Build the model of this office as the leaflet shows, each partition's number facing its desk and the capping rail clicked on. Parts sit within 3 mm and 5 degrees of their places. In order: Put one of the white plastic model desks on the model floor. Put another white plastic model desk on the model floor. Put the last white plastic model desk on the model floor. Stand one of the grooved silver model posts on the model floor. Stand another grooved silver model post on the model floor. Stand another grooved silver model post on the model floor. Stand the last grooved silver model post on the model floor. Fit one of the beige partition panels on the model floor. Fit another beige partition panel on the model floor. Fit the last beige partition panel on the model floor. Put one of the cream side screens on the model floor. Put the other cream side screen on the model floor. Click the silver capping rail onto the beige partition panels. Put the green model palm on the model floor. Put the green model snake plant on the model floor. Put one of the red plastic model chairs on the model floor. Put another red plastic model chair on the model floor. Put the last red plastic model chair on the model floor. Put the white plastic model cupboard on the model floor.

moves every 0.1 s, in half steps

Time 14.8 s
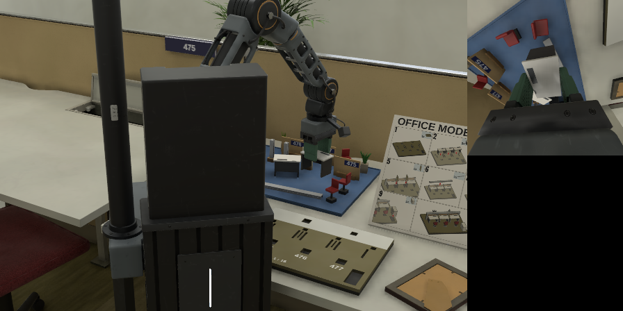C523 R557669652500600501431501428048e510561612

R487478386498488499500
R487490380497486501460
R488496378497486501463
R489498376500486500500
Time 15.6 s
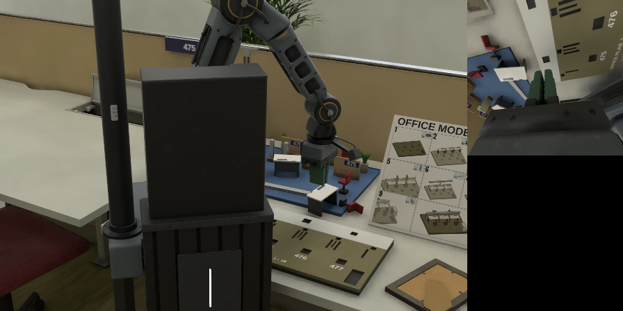C523 R552668603501600501445501416000e501551589

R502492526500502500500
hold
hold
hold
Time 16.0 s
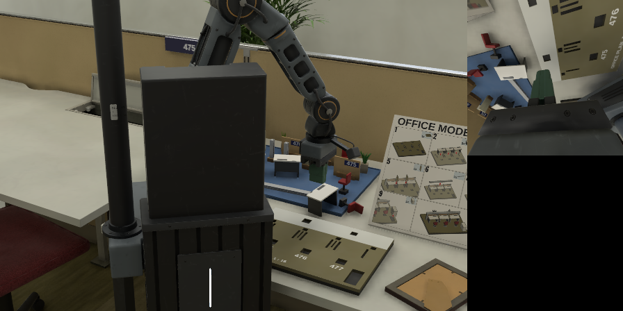C523 R552667606501600501445501417000e500551590

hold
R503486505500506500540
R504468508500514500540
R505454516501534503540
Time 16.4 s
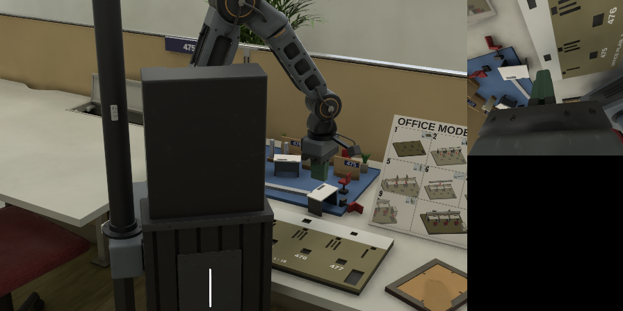C523 R553664606501600501441501419000e498551589

R508452528503552503540
R515460543503562503540
R518472554503566503540
R518488567503568503540
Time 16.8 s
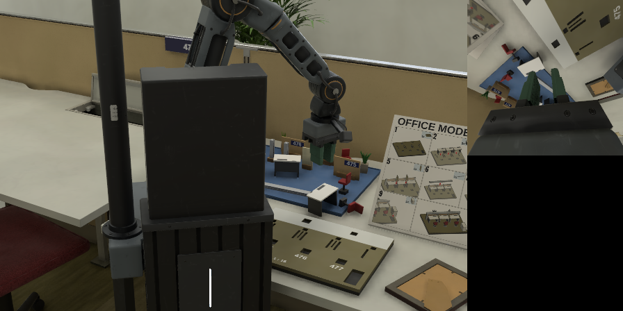C523 R555655615500600503413501451028e496550590

R517502569503566503532
R515522562506566502500
R513538555506566502500
R511552542506566500500
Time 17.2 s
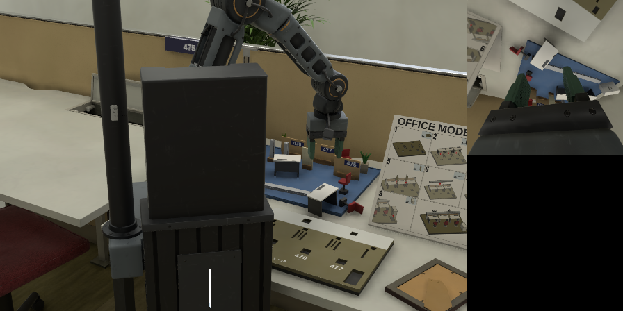C523 R558659628500600506400500497060e502553596

R511562529504566499500
R508570520504568499500
R504570514504566499500
R501566509505564497500
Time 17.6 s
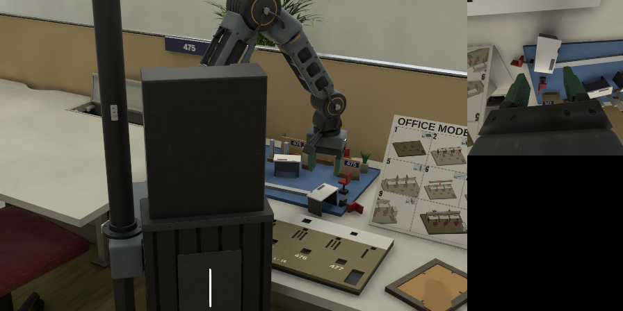C523 R560673633504600508410500544060e511558602

R503558505503558497500
R502544501503540499500
R501528498503520499500
R499514497
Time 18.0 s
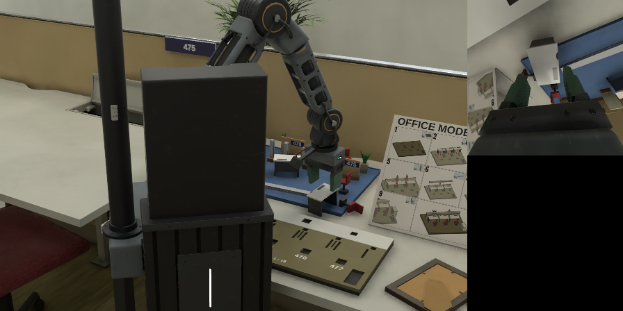C523 R560683634508599508427500568060e516562606

hold
hold
hold
R496504501
R494512500501498498500
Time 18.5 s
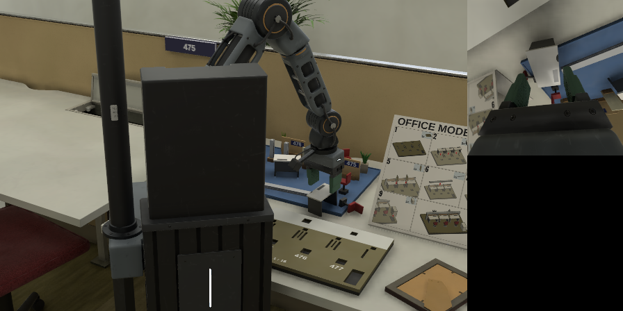C523 R560684634508599509427500569060e516563606

R496518501
R500522500
R502524501
R502524501
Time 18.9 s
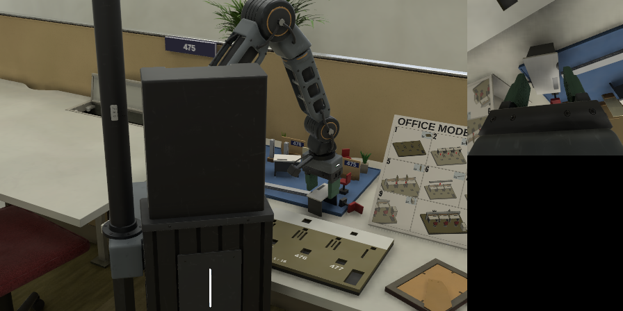C523 R560688634509599509427500568060e519565608

R499518502
R500512500
hold
hold
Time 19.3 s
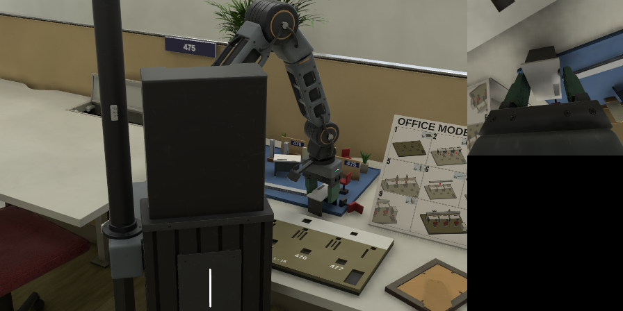C523 R560691634509599509427500568060e520567609

hold
R499500502500500500460
R500500500500500500460
R500500500500500500460
hold
R500500500500500500460
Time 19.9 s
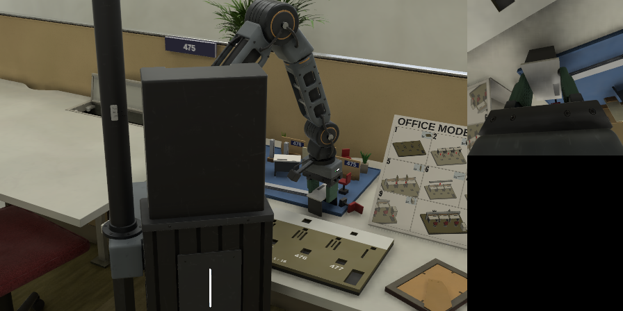C523 R560691634509599509427500568048e520567609

R500500500500500500490
R500500500500500500490
R500496500500500500490
R500492500
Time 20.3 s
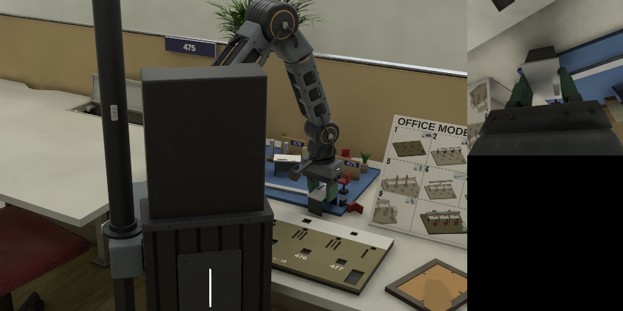C523 R560690634509599509427500568047e520567609

R500488500
R502486501
R502490501
hold
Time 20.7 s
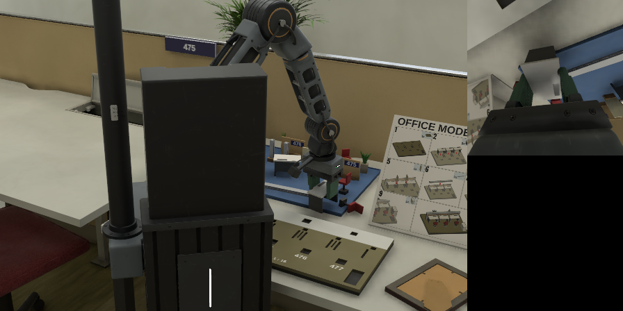C523 R560688634509599509427500568047e519565608

hold
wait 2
R499484497499508502500
R498466493497520501500
R496452482497536501500
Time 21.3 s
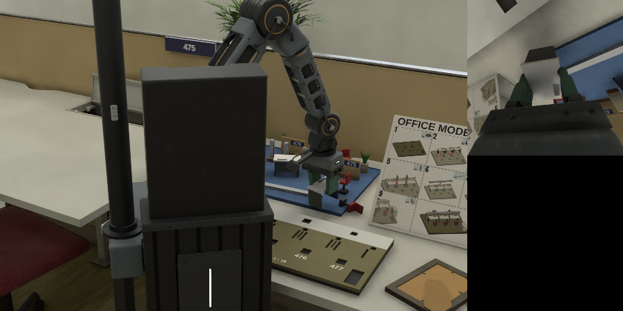C523 R560684633509599507434501575047e517563606

R494446468497550503500
R493446445498560506500
R487454424498564506500
R486468403498566506500
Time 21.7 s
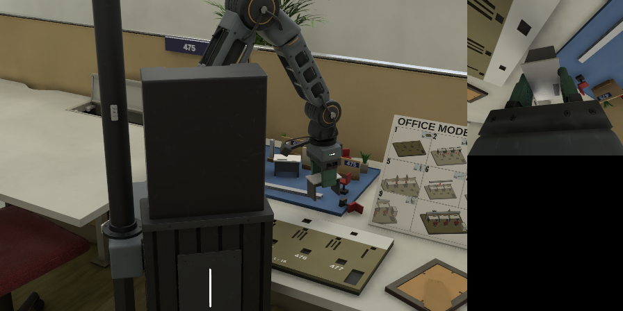C523 R558673620508600503472500596047e509556599

R484482391497566508500
R479500387497566508500
R477514393498566506500
R479526404500566506500
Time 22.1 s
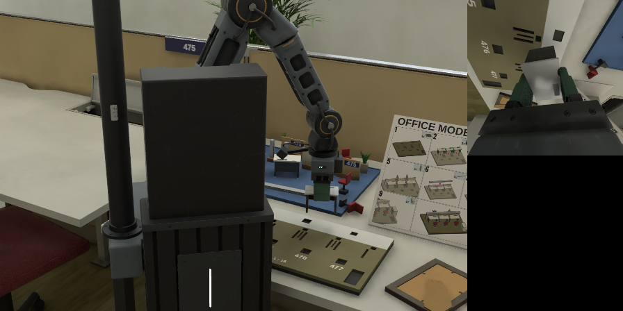C523 R554674597503600500520500598047e506553589

R484534421500562506500
R491544446501548504500
R492550466499534502500
R496544482500518500500
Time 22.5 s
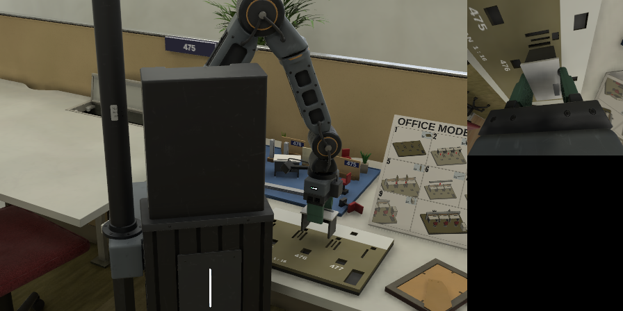C523 R551683587500600500549500587047e513556585

R498530493
R499514497
hold
R500500500
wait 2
R497502501
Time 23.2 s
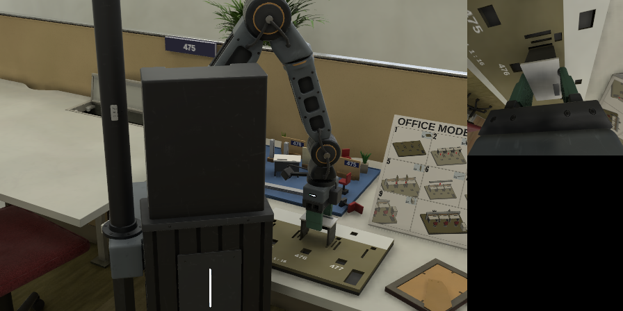C523 R551686586500600500550500587047e516558584

R494504500
R494506500
R496508499
R501510498
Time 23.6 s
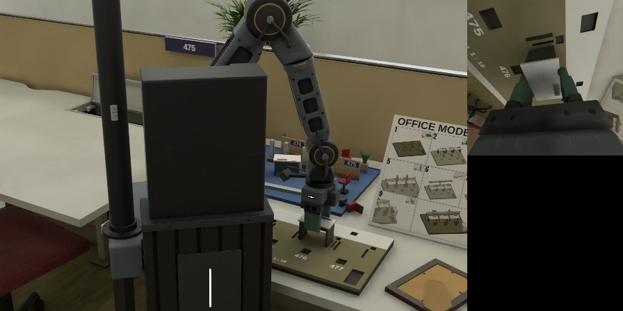C523 R550687586500600500550500587047e517559584

R501510498
R500510500
R498508499
hold
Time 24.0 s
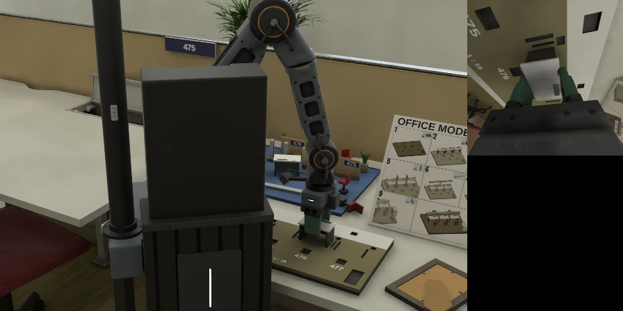C523 R550689586500600500550500587047e519560584

hold
R500502500499500502514
R500502500499500502513
hold
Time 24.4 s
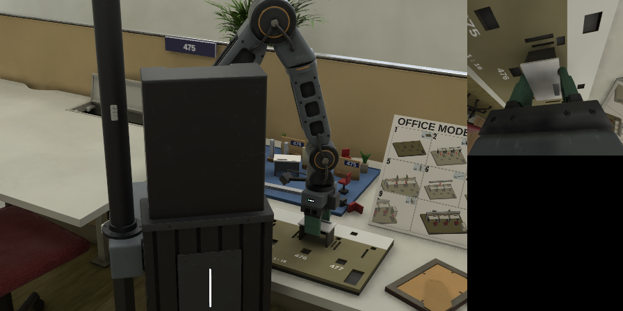C523 R551689586500600500550500587047e519560584

hold
R500500500
hold
R500496500
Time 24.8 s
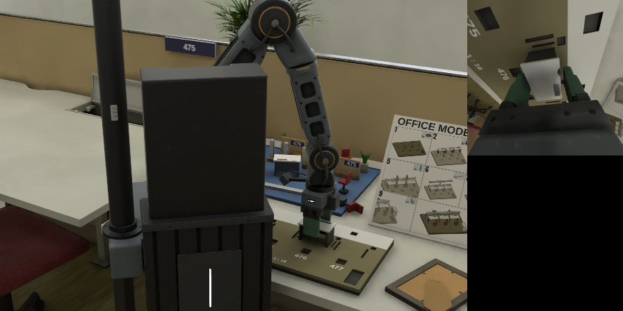C523 R550690586500600500550500587060e519560584

R500484500
R499470502
R501452511
R501442522500498500500
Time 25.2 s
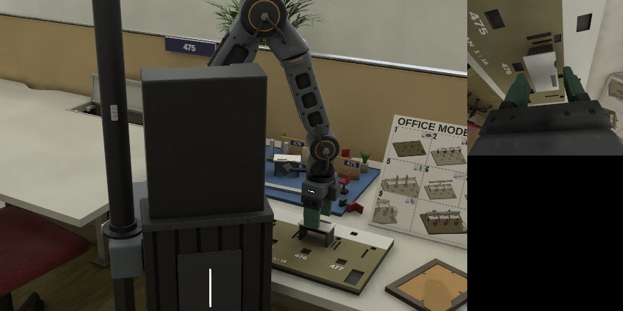C523 R551682588500600500550500587060e514557585

R499444546500496500500
R496454570500496500500
R491466596500494500500
R488476612500490500500
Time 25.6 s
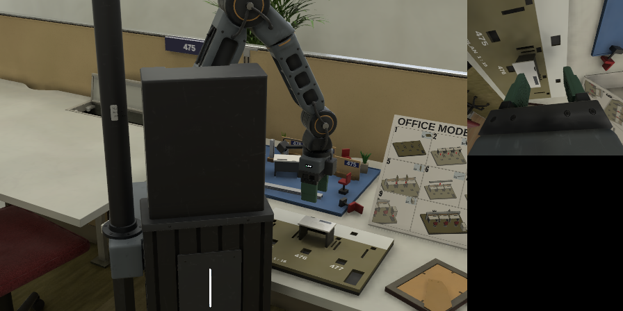C523 R549673604500600499546501589060e504553589

R486484624500488500500
R487488626502486501500
R487494628502484501500
R487500628502482501500
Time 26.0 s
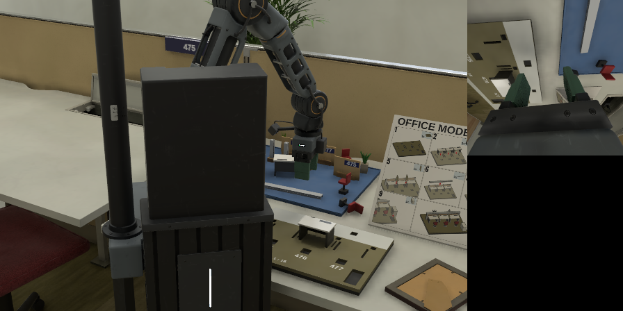C523 R546671630501600499537501593060e502554599

R486500630502480501500
R487498628502480501500
R486500630502480501500
R486506630502482501500
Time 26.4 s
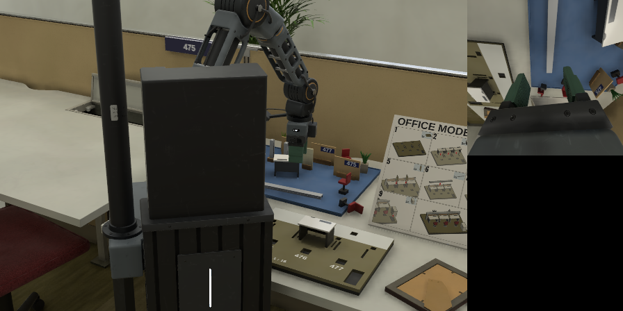C523 R543670657500600499523501597060e503558611

R484512630502484501500
R484516623502486501500
R485522613502488501500
R489530597500492500500
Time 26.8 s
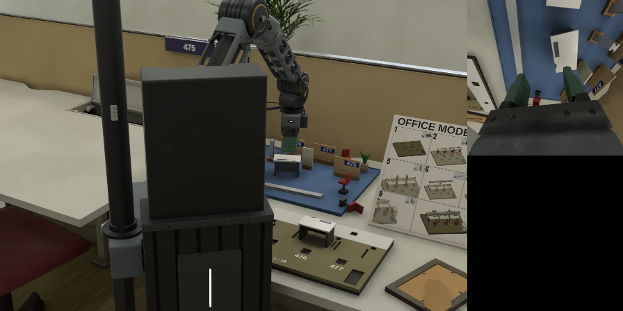C523 R540674681500600499514501599060e505567626

R493538571500494500500
R497544547502494501500
R499542523
R499534508
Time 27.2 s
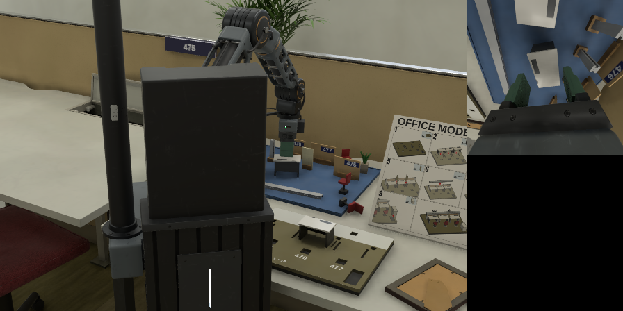C523 R539682690500600499511501599060e506576634

R501518503
hold
R500500500
hold
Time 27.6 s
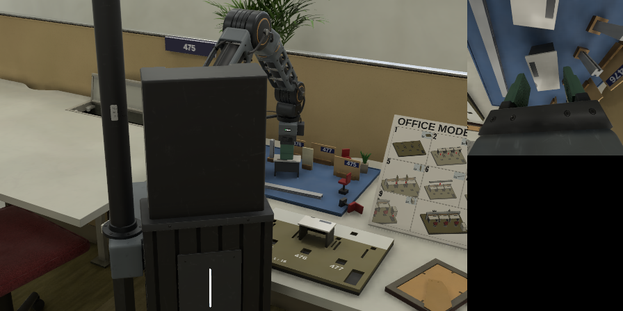C523 R539684690500600500511500599060e507577635

R500502500
R500506500
R503512499
R502522501
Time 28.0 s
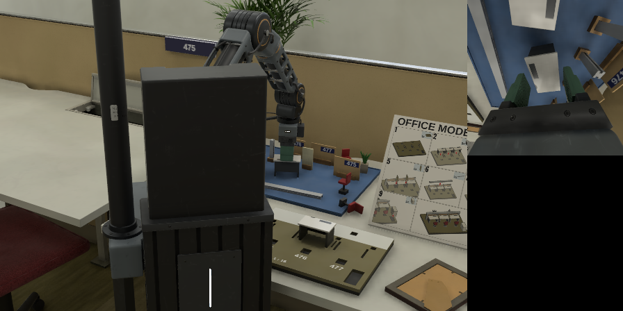C523 R539685690500600500511500599060e507577636

R502528501
R500522500
R500512500
hold
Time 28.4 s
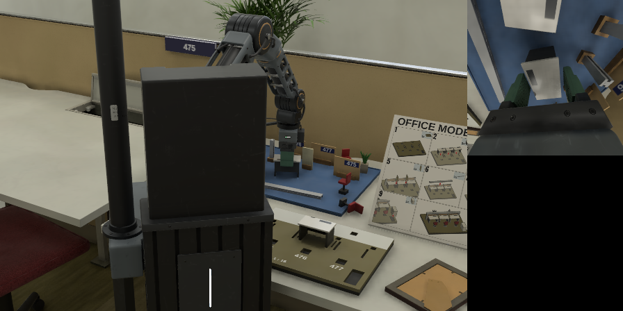C523 R539689690500600500511500599060e508580637

hold
hold
R500500500500500500460
R500500500500500500460
R500500500500500500460
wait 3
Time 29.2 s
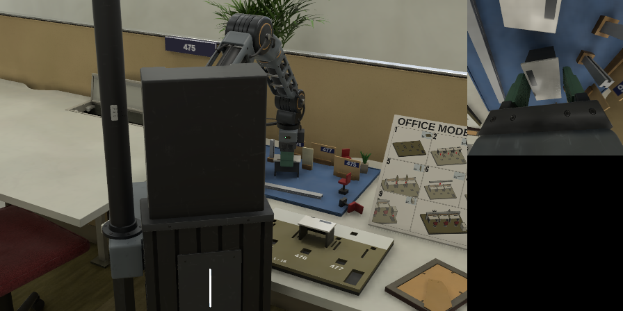C523 R539689690500600500511500599054e508580637

R500500500500500500460
R500500500500500500460
R500500500500500500490
R500500500500500500490
R500500500500500500490
R500496500
R500492500
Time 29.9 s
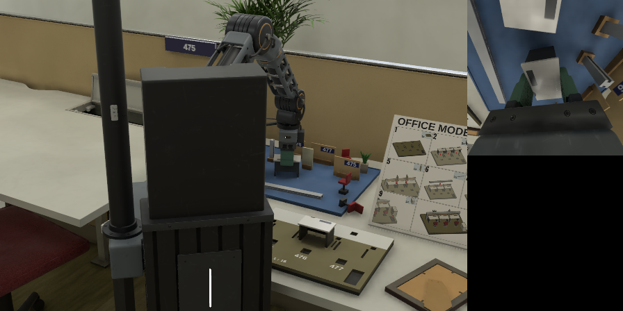C523 R539689690500600500511500599047e508580637

R500488500
R501488498
R501492498
R500496500
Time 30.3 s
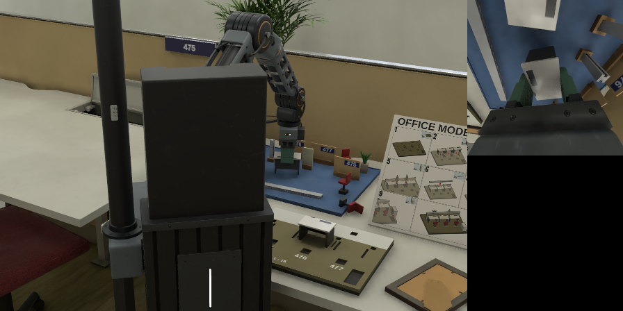C523 R540687689500600500511500599047e508579636

hold
hold
R505484504503480497500
R511466504506460496500
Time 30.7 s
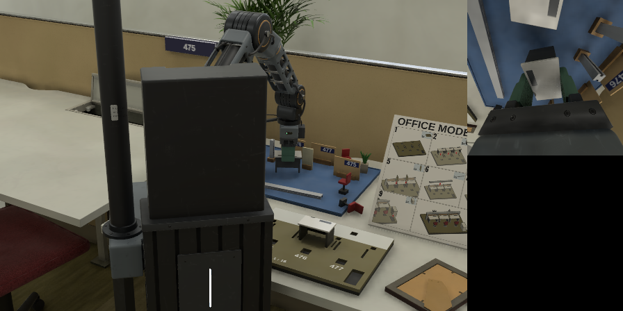C523 R540685690501600501501499600047e508578636

R516452489506442494500
R522450467504432493500
R528454435502430494500
R532464410497434497500
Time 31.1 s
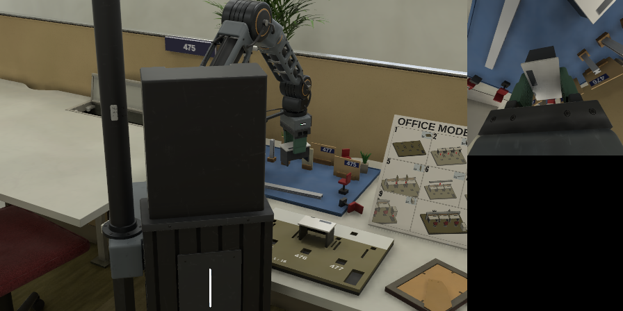C523 R545675681504600505455497589047e507570628

R533476395494438498500
R531488388494440498500
R532496384494442500500
R537498384494444500500
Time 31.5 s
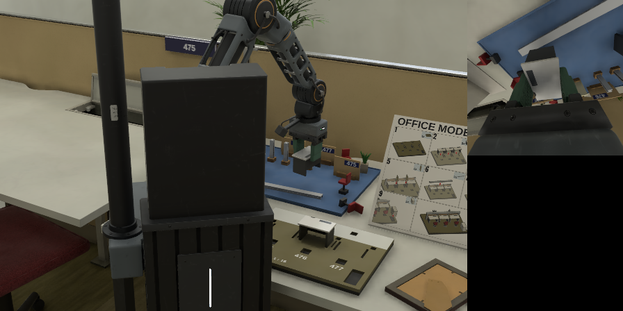C523 R552673658502600503422500563047e508562616

R537500384494444500500
R535500383494446500500
R537500384496448499500
R542500386496448499500
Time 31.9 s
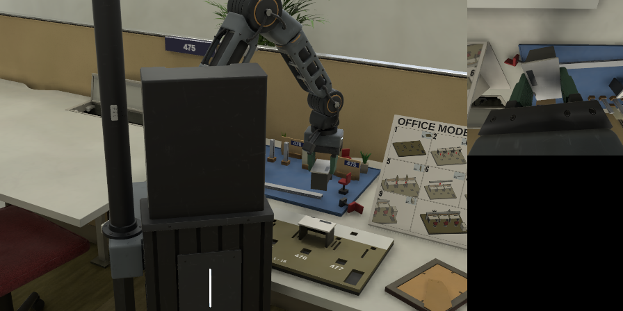C523 R560673633502600502404501528047e511559605

R540502385497450497500
R539502382497450497500
R540500380497450495500
R544498380496450494500
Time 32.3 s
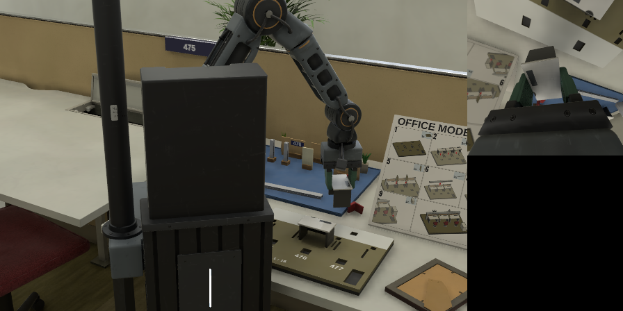C523 R568673609504600502400504492047e513558595

R544498382496452492500
R540498385494450492500
R527500395494446494500
R511504409492444497500
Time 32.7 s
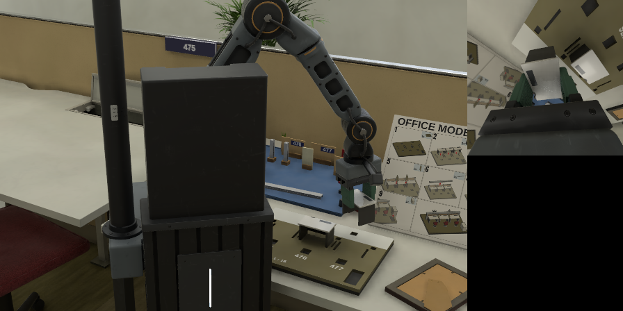C523 R575672586508600501411508455047e516558585

R495518427492438499500
R485534444492432504500
R480546466495434509500
R478550482496442511500
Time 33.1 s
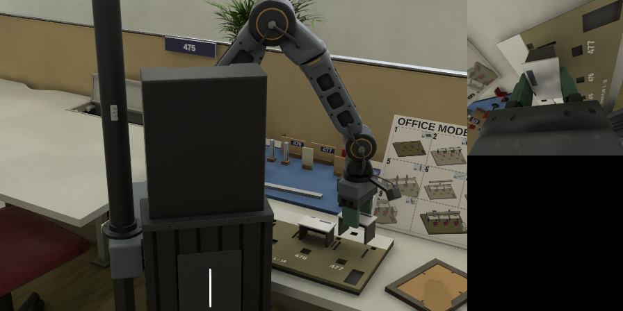C523 R572680576504600500440502420047e519560580

R484542492499464508500
R490528499501486504500
R496512501
hold
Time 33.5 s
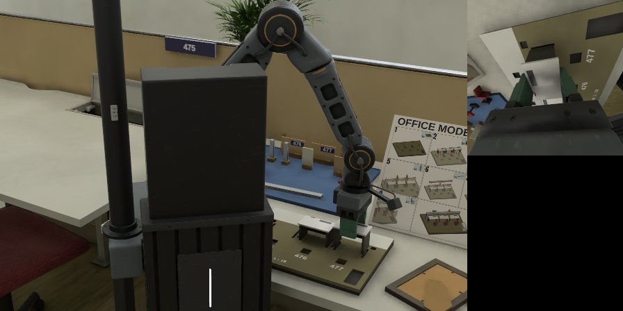C523 R570685575501600500450501414047e524563579

R500500500
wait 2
R501502498
R501506498
R501508498
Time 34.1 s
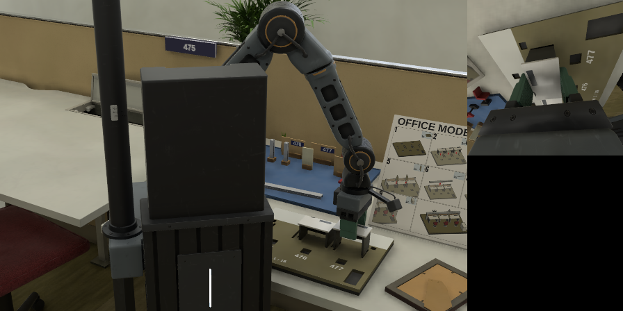C523 R570686575501600500450501414047e524564579

R500510500
R501510498
R501508498
R500508500
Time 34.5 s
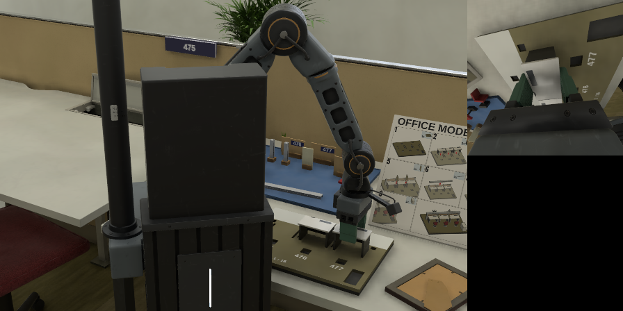C523 R570688575501600500450501414047e525565578

R502510501
hold
hold
hold
R502500501498500499515
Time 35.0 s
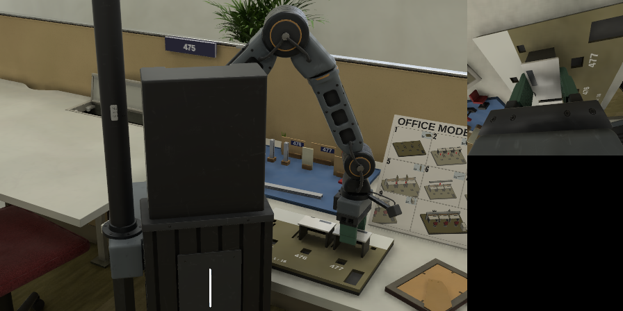C523 R570689575500600500450500414047e526566578

R502500501500500500513
hold
R500500500501500498500
hold
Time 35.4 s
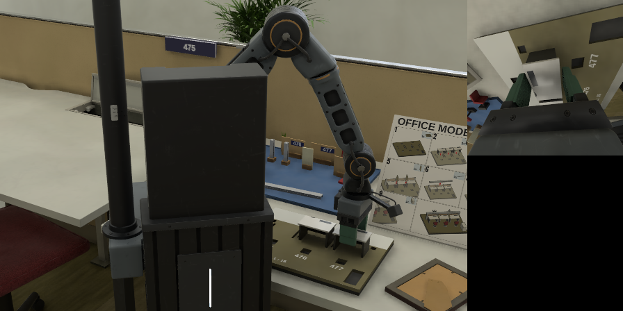C523 R570689575501600500450500413060e527566578

hold
R501492498
R503476499
R504458506501510498500
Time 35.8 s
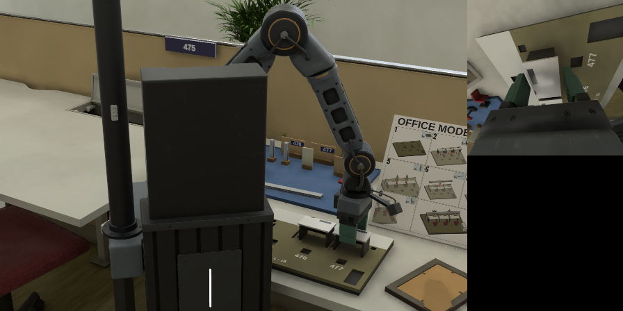C523 R570687575501600500450501413060e525565578

R511444518503528492500
R508442540503546491500
R490450562506556494500
R471462581509558499500
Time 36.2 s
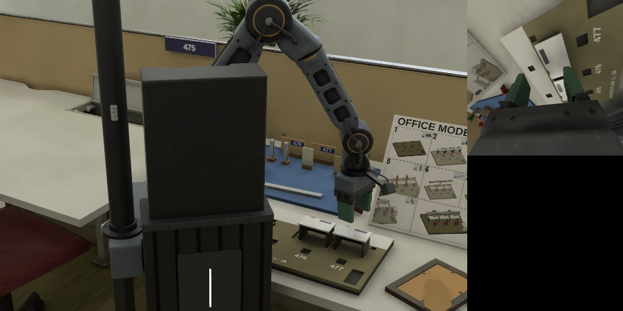C523 R571676583506600502427506432060e516558582

R461474590509558503500
R456482593508556507500
R453488596509556509500
R449490597509554511500
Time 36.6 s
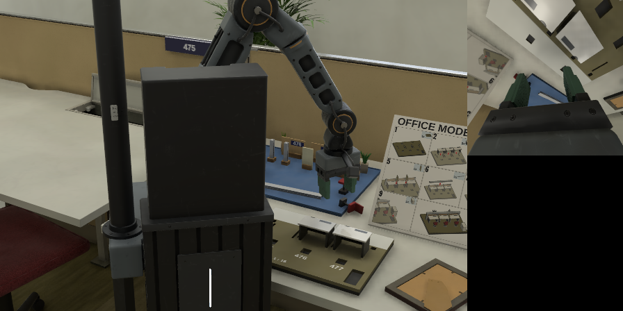C523 R562671602504600505406506467060e508554589

R447492596506552513500
R449492595504552514500
R452496594504552514500
R454500594502552513500
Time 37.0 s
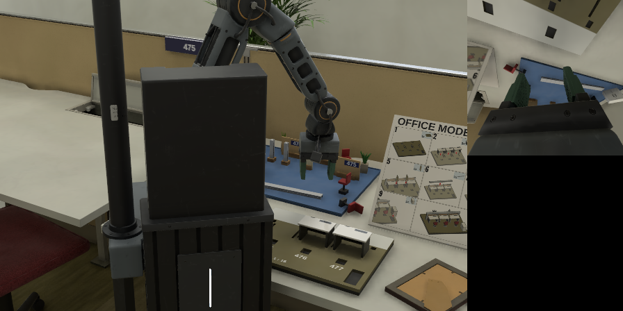C523 R551669622498600508400498505060e504553595

R455500597502552513500
R454498599500554513500
R453496598500554513500
R449498595500554513500
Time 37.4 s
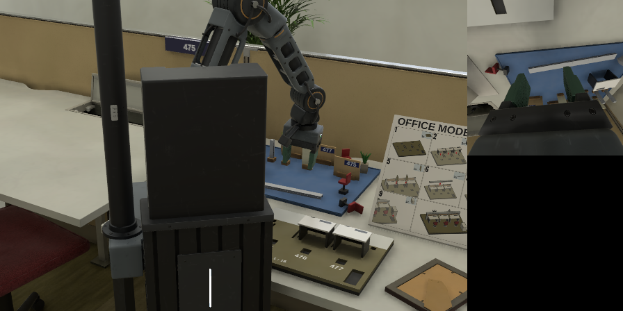C523 R541669642493599509410490542060e502555603

R449502595500554513500
R454504594498556512500
R455504597497558514500
R457504597497558514500
